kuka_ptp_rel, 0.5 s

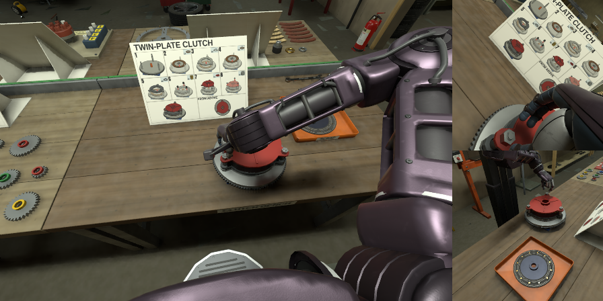R joints 104 39 -117 137 46 -73 101, 415 -66 1004, -1 0 -100, 99 14 -1, 29, tips 12 19 105, 20 60 106, 5 60 105, -8 34 55, -17 33 50. Torso joints 715. Base. Head -10 55. Camera 122 -15 1425, 56 -10 -82, -17 -98 0

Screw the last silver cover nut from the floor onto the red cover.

PTP_REL {A1 5.18, A2 8.78, A3 -1.67, A4 2.22, A5 3.09, A6 7.02, A7 -11.30}
GRIP(80.6)
SET_thumb({thumb_x 0.9, thumb_y -29.3, thumb_z -0.8})
SET_index({index_x 0.1, index_y 28.0, index_z -1.0})
SET_middle({middle_x 0.4, middle_y 28.9, middle_z 0.1})
SET_torso({t1 3.0})
